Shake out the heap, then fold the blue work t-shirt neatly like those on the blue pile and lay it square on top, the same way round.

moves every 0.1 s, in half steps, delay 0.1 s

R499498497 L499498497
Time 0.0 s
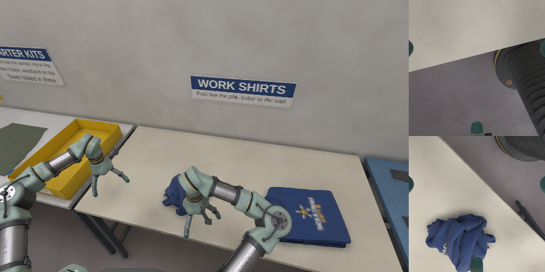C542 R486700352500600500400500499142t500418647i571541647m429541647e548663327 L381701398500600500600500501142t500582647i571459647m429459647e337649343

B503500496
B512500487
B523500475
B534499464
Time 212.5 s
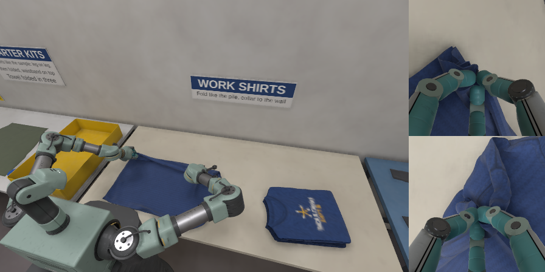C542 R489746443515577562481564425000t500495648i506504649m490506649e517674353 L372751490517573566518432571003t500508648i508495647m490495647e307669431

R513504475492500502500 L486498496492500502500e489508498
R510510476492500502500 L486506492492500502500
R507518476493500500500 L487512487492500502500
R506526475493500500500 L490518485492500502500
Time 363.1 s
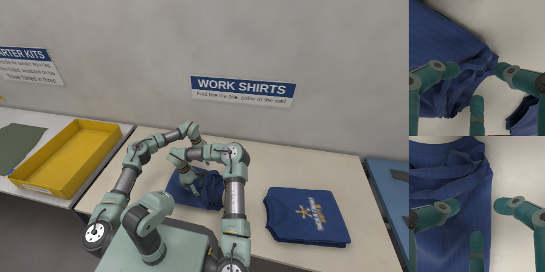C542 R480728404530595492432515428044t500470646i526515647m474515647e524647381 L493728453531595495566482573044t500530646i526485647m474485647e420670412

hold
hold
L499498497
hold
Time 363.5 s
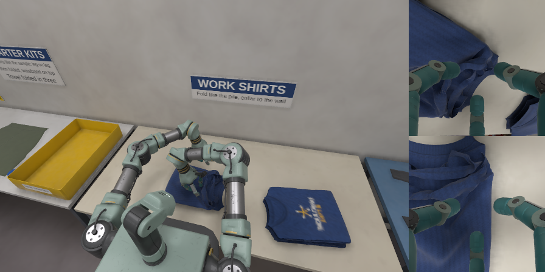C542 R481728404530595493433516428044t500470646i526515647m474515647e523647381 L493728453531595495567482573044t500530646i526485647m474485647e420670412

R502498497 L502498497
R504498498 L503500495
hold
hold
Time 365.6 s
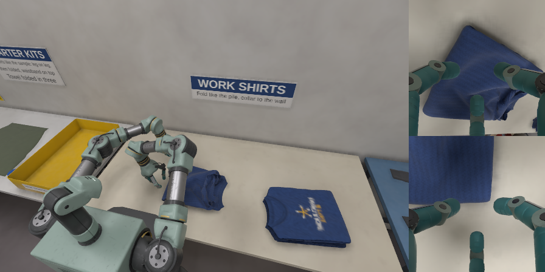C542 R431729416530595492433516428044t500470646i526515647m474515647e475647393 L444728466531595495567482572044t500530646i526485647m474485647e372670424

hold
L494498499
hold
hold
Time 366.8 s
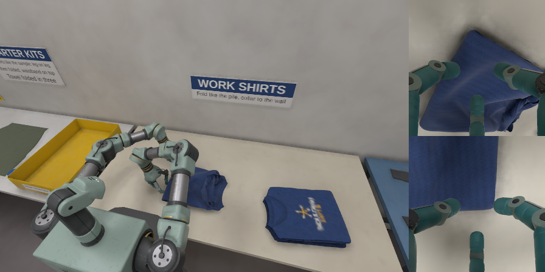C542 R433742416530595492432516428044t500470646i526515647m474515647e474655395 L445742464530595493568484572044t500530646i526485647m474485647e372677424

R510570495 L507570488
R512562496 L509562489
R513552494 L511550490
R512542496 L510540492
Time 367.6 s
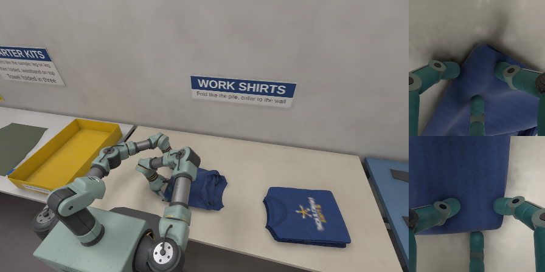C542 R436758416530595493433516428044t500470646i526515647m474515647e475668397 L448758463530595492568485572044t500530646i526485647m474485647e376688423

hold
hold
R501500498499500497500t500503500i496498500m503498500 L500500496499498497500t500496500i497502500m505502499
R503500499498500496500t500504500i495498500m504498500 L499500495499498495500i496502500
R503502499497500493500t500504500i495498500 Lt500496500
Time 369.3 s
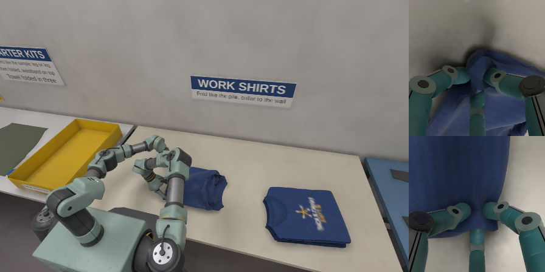C542 R436760417542590489435522427015t500484647i514507648m487508647e466669398 L447759462542590490565478573017t500516647i514492647m485492648e370693423

R503504499497500493500m504497500 L500506493498500492500t500497499i497502499m505502498
Rt500507497i490495495m505496497 Lt500489495i488507494m514507493
R504502498499500497500t500515494i480490490m514492492 Lt500481491i480511488m522512486
R504502498t500522489i473486483m521488485 Lt500477487i475514482m527514481
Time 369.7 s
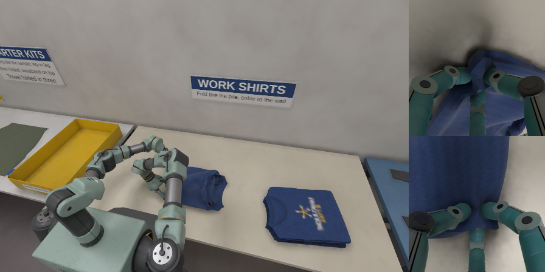C542 R436760417545589488436523427012t500484647i513505647m489506647e463670398 L447760461546588489564476573012t500514647i513493647m488494647e368695423

Rt500522488i473486481m523487483 Lt500480489i476514483m524513483
hold
Ri475487482m522488484
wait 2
R502490497 L502492497
R505478496 L502480497
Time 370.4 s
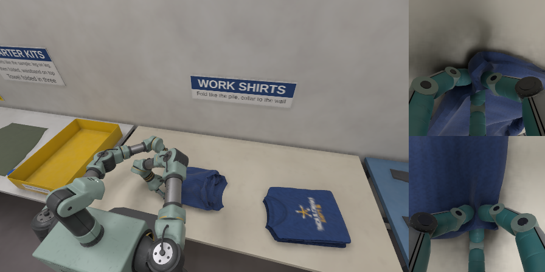C542 R436760417546588489436524427007t500487646i509504646m490506646e463670398 L447760461546588489563476573007t500511646i512493646m491496646e367695423

R505464496t500519489 L503466495
R505454496 L505456496501500503500m522512484
R506446494501500505500t500514493i482491488m516492490 L505446496503500507500
R507440492501500510500t500509496i488495494m510495495 L508438495504500509500t500488494i484510490m516509490
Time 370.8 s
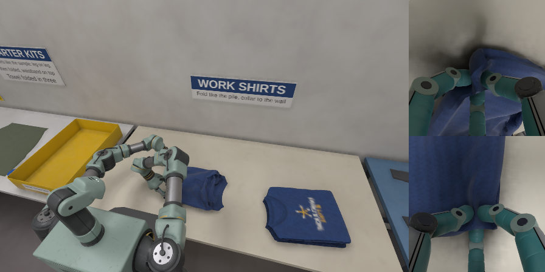C542 R437756417546588488436524427006t500488646i509504646m489505646e464666398 L448756461546588489564477574006t500510646i511493646m491495646e367693423

R510434495503500514500 L510432495506500513500t500493497i490506495m510505495
R513430494502500515500 L513428494506500513500t500491495i487508493m512506493
R514424492504500516500 L515422495507500516500t500488494i485509491m515508491
R517418491504500516500i487494493 L516416496507500516500t500490495i486508492m513507492
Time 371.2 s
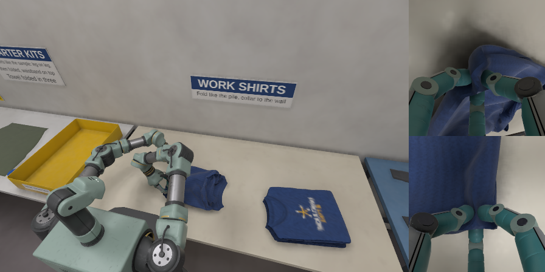C542 R438747417540591490435521427007t500488647i509504647m488505646e470659396 L449747461541591491565478573007t500511646i511493646m491495646e369685424

R518412490505500515500 L519410495507500516500t500492496i489507494m511506494
R518410490503500514500 L520410494507500516500t500490495i487509492m513507492
R514432492503500511500 L515432495t500488494i484510490m515509490
R509458494m512495494 L508458495t500486492i482511488m518510488
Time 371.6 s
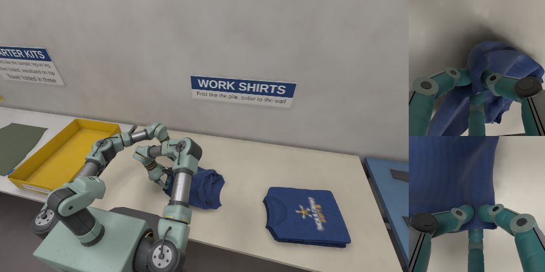C542 R440734416533594492433517428007t500488647i509504647m488505646e479650393 L451734461533594494566481572007t500510646i511493646m491495646e374675424

Lt500485491i480513486m520511486
Lt500483490i478514484m522513484
Rt500510495i486494492m513494493 Li477514483m522513483
Rt500512494i484492490m515493491 Lt500483490
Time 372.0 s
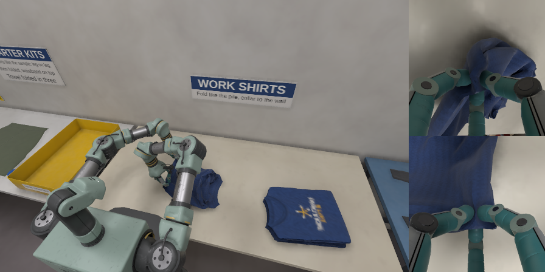C542 R441730415530595493433515428007t500488647i509504647m488505646e482647391 L452730460530595495567482572006t500510646i511493646m491495646e376671423

Rt500514492i482491488m518491489
Rt500516491i480490486m520490487 Lm522513484
Rt500517490i478489484m521489486
Rt500519489i476487482m523488484
Rm524488484
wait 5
R503474495502500504500 L504472498505498503500
R506448494506500506500 L508448495509498505500
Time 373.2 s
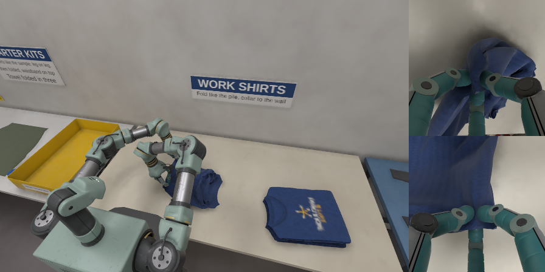C542 R441730415530595492433515428006t500488646i508504646m489505646e482647391 L452730461531595495567482572006t500510646i511493646m491495646e376671423

R509426494508498510500 L511426493512498507500
R510418492510498511500 L512418491514498508500
R511418490510498511500 L511416490515498509500
R510420492510500511500 L510418492515498509500
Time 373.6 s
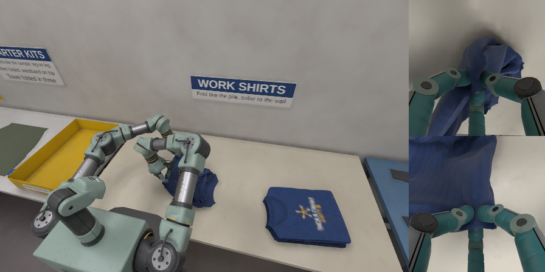C542 R442720415525597497432515428006t500488646i508503646m489505646e486641388 L454720460527596501567481572006t500510646i511493646m491495646e377664422

R508422491510500511500t500517491i478489485m521489486 L507420492515498509500
R508422491510500511500t500519489i476487482m523488484 L505422491514498508500
R506424490510498511500 L503424490514498508500
R504426489510498511500 L502424489514498508500
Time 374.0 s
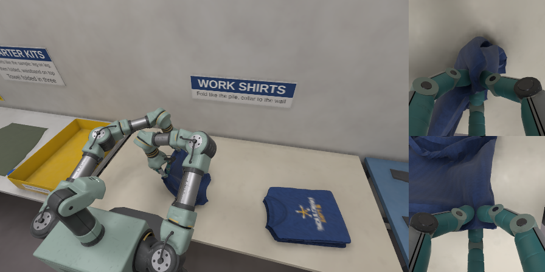C542 R443708414520598502432515429006t500488646i508503646m489505646e492634383 L455708460523597508567478571006t500510646i511493646m491495646e380655420

R503428488508498510500 L502426489514498508500
R501430487509498508500 L502428489514498508500
R501430487509498508500 L500432488512496507500
R499432486509498505500 L498432487510496506500
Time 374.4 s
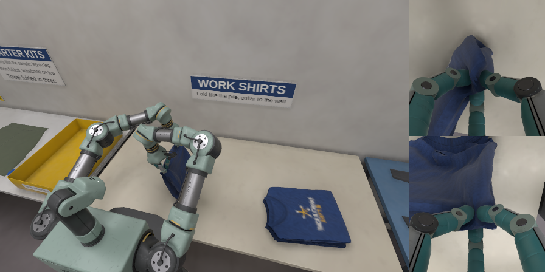C542 R444697413515599507432515429006t500488646i508503646m489505646e497629378 L455697458519597515567476570006t500510646i511493646m491495646e382647417

R500434484510498503500 L496434488509496505500
R499436483508496502500 L495436485507496504500
R499438483510496503500 L493438484507496504500
R500440481510496503500 L493438484509496505500
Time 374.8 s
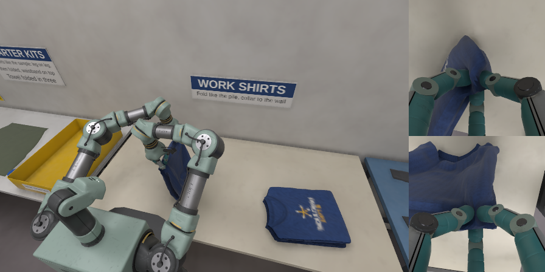C542 R444688411512599512432517428006t500488646i508503646m489505646e499624373 L455688457516597520567475570006t500510646i511493646m491495646e383640414

R501442479510496503500 L491440483509496505500
R499442478510496503500 L491440483509496505500
R497444477 L491444480504494505500
R497444477505496503500 L491444480501494505500
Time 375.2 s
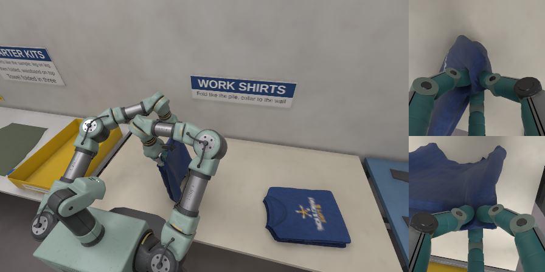C542 R444679409510598517434519428006t500488646i508503646m489505646e501619368 L454679455513596524566474571006t500510646i511493646m491495646e383634411

R496446476504496505500 L489446479500494507500
R494446475504496505500 L487448478500496507500
R493448473501496505500 L487448476500496507500
R491452472501494505500 L487452476499494506500
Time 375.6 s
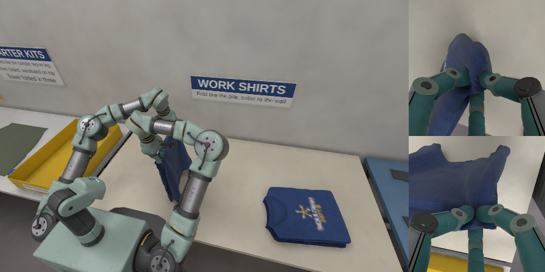C542 R444671406507598520435519427006t500488646i508503646m489505646e502616364 L453671452509597524565476572006t500510646i511493646m491495646e385628407

R492464479 L488464481
hold
L494490494499500502500
L497496498
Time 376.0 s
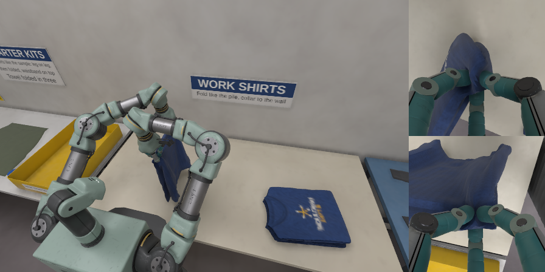C542 R443666403505598520436518425006t500488646i508503646m489505646e503613361 L451666449506597524564478574006t500510646i511493646m491495646e386625404

hold
hold
hold
hold
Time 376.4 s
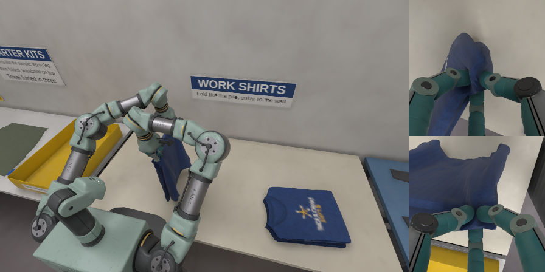C542 R443666403505598520436518425006t500488646i508503646m489505646e503613361 L451666449506597523564479574006t500510646i511493646m491495646e387624404

hold
hold
hold
hold
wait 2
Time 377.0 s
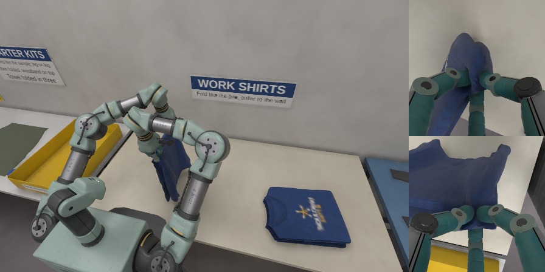C542 R443666403505598520436518425006t500488646i508503646m489505646e503613361 L451666449506597523564479574006t500510646i511493646m491495646e387624404

hold
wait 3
B500497500
B499490500
B498480500
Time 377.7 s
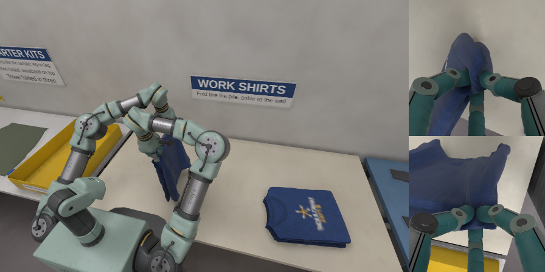C542 R443666403505598520436518425006t500488646i508503646m489505646e503613360 L451666449506597523564478574006t500510646i511493646m491495646e387624403

B498469500
B497460500
B496451500
B496445500
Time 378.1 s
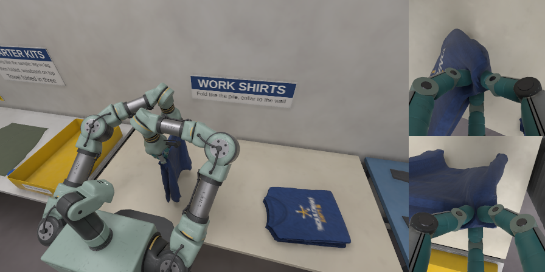C542 R453666400505598520436519425006t500488646i508503646m489505646e514613357 L461666446506597523564478574006t500510646i511493646m491495646e398624400

B496439500
B495436500
B495433501
B495432500
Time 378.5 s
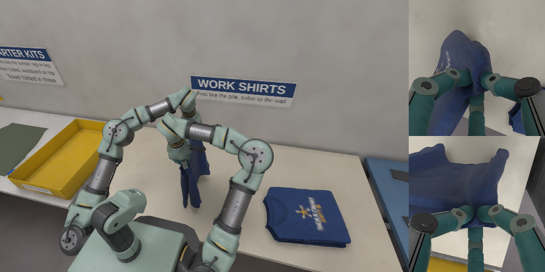C542 R476666392505598520436518425006t500488646i508503646m489505646e536613349 L485666438506597523564478574006t500510646i511493646m491495646e420624392

B495432500
B495434500
B495438500
B495443500
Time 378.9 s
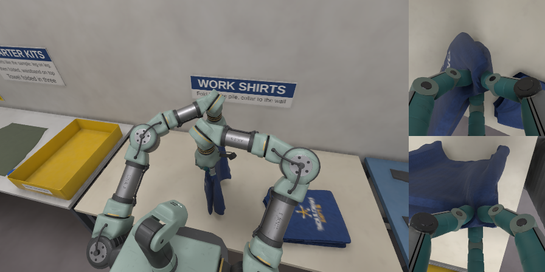C542 R503666383505598520436518425006t500488646i508503646m489505646e562613341 L511666429506597523564479574006t500510646i511493646m491495646e446624383

B496450500
B497458500
R493498500 B498467500
B498476500
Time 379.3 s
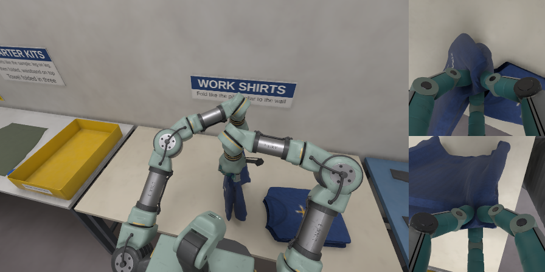C542 R523666376504598520436518425006t500488646i508503646m489505646e582613334 L531666422506597523564479574006t500510646i511493646m491495646e466624377

B499486500
hold
hold
hold
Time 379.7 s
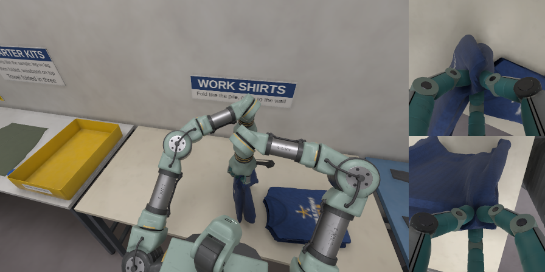C542 R529666374504598520436518425006t500488646i508503646m489505646e588613332 L538666420506597523564479574006t500510646i511493646m491495646e472624375

hold
hold
hold
hold
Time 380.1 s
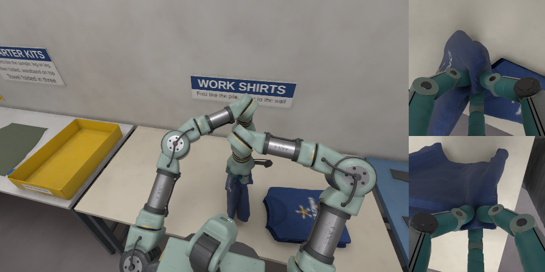C542 R528666374505598520436518425006t500488646i508503646m489505646e589613332 L537666420506597523564478574006t500510646i511493646m491495646e472624375

hold
hold
L497498498
hold
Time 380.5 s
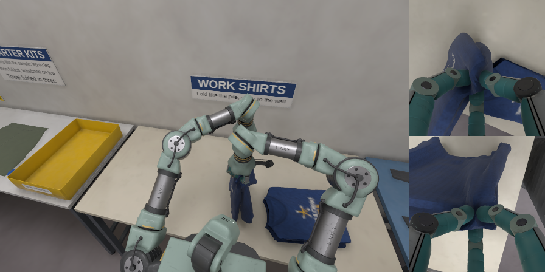C542 R529666374505598520436518425006t500488646i508503646m489505646e589613332 L537666420506597523564479574006t500510646i511493646m491495646e473624375

hold
hold
L497498498
hold
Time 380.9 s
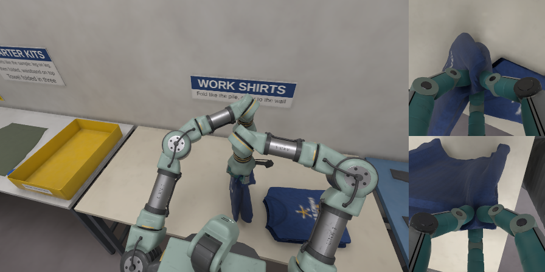C542 R529666374505598520436518425006t500488646i508503646m489505646e589613332 L537666420506597523564479574006t500510646i511493646m491495646e473624374

hold
hold
hold
hold
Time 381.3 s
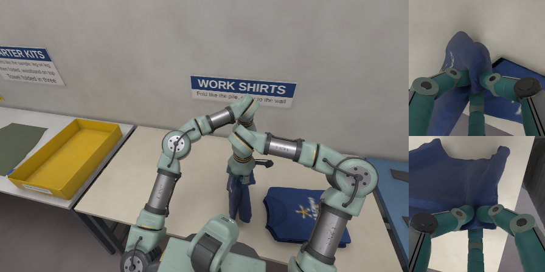C542 R529666374505598520436518425006t500488646i508503646m489505646e589613332 L537666420506597523564479574006t500510646i511493646m491495646e472624374

hold
hold
hold
hold
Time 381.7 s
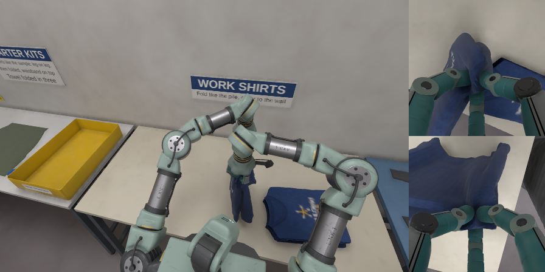C542 R529666374505598520436518425006t500488646i508503646m489505646e589613332 L537666420506597523564479574006t500510646i511493646m491495646e472624374

hold
hold
hold
hold
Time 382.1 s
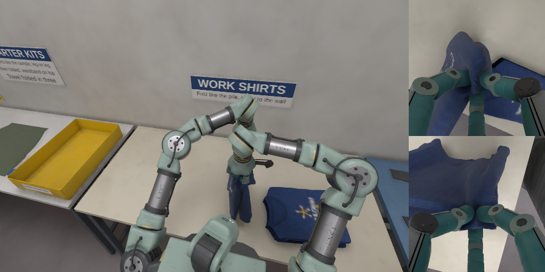C542 R529666374505598520436518425006t500488646i508503646m489505646e589613332 L537666420506597523564479574006t500510646i511493646m491495646e472624375

hold
hold
hold
hold
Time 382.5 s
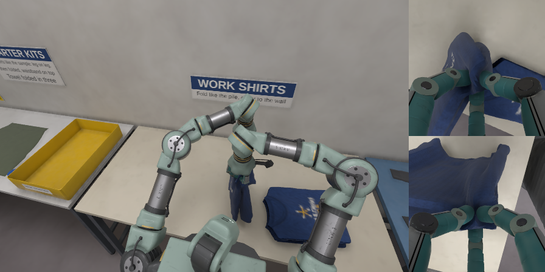C542 R529666374505598520436518425006t500488646i508503646m489505646e589613332 L537666420506597523564479574006t500510646i511493646m491495646e472624375

R503504483500496504500 L496504484501496503500
R508510467502492508500 L496510472501492505500
R514516457502490513500 L495516462502490508500
R516518454502488513500 L499520460504488509500
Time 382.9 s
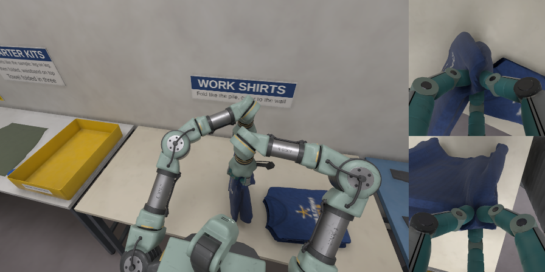C542 R529667372502598520438517424006t500488646i508503646m489505646e591614331 L537667418504597524563479575006t500510646i511493646m491495646e472624374

R519520460501490514500 L497522466504488509500
R519522469501490514500 L499524474504488509500
R517524480500492512500 L499526483502492508500
R517528487499496509500 L502530489502494508500
